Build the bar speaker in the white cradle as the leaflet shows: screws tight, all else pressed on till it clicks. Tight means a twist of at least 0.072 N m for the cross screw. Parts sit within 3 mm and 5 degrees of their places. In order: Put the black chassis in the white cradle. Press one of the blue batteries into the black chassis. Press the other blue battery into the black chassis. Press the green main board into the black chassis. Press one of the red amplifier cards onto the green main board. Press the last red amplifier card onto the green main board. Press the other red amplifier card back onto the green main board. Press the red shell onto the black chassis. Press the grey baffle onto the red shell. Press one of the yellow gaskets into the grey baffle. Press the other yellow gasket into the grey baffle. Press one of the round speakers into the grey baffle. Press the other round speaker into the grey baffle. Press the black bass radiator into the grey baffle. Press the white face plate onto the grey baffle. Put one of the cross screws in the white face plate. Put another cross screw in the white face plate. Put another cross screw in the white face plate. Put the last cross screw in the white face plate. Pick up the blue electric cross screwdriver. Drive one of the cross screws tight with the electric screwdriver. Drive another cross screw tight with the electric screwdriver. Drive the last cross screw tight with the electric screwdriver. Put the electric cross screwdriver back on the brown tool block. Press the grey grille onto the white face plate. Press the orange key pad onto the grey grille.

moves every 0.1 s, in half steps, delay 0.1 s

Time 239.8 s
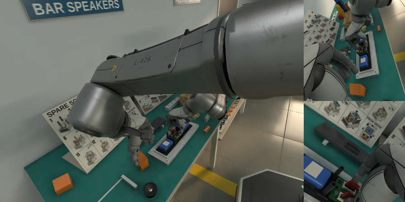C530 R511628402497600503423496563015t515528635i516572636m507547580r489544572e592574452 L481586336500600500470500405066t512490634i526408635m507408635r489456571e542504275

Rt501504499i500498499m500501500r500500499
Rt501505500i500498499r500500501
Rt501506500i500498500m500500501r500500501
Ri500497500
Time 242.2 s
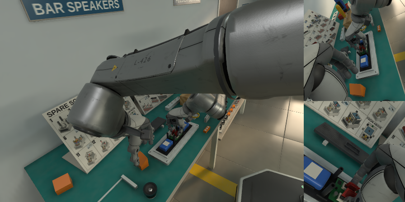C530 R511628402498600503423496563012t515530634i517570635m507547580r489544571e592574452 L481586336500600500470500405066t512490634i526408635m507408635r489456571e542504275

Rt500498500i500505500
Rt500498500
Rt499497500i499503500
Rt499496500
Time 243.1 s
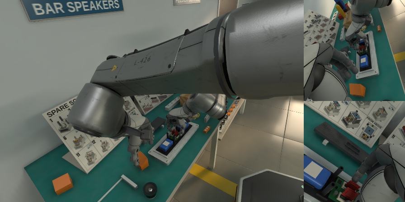C530 R511628402498600503423496563022t514524634i517577635m507547580r489544571e592574452 L481586336500600500470500405066t512490634i526408635m507408635r489456571e542504275

R502486501
R503480500
R503476500t500501500
R506478500t500504500i500498500m500500499r500500499
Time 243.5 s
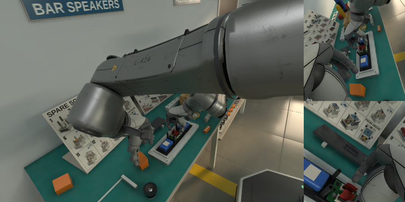C530 R511625402497600503423496563022t514524634i517577635m507547580r489544571e591572452 L481586336500600500470500405066t512490634i526408635m507408635r489456571e542504275

R506482500502500504500t500505500i500497500m500500497r500500497e494488500
R507488498505500507500t500502500i499499500m499500500r500500501
R507494498505500507500t500501500i500499500m500500501r500500501
R507498495506500505500t500503500i500497500m500500499r500500499
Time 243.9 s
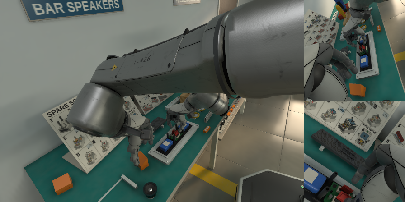C530 R512622401494600505423492563018t515527634i516576635m507547580r489543571e591571453 L481586336500600500470500405066t512490634i526408635m507408635r489456571e541504275

R507498495508500507500t500502500i500498500m500500501r500500501
R507498495506500508500t500502500i499496500r500500501
R507498498505500507500t500502500i500498500m500500501r500500501
R508498497505500507500t500504499i500497499m500500498r500500497
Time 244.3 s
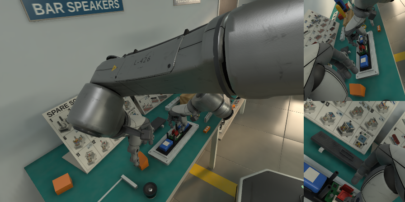C530 R513622401488599510424485563013t515531634i516572635m507547580r489544571e591572452 L481586335501600500470500405066t512490634i526408635m507408635r489456571e541504275

R508498497506500508500t500501500i500499500m500500501r500500499
R508498497506500508500t501503500i500497500m500500501r500500501
R508498497505500507500t500502501i500498501
R507500498506500505500t500503500i500496500e494494495
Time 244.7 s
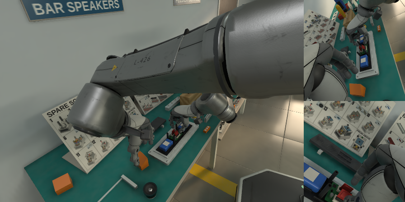C530 R514622400483598513425478562009t516533634i517570635m507547580r489543571e591573451 L481586335500600500470500405066t512490634i526408635m507408635r489456571e541504275

R506500500505500504500i500496500e491486498
Rt500504499i500496499m500500499r500500499
Rt500500501i500499500m500501500r500500499
Rt499500500i500499500
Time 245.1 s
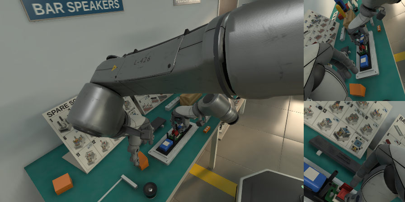C530 R514622400481597515425476561005t516536634i517566635m507547580r489544571e590571452 L481586336500600500470500405066t512490634i526408635m507408635r489456571e542504275

Rt500502499i500497499m500500498r500500498
Rt500502500i500498500m500500501r500500501
Rt500502500i500499500m500500501r500500501
Rt501511497i502490497m500500499r500500499
Rt500501500i500499500m499500500r500500501
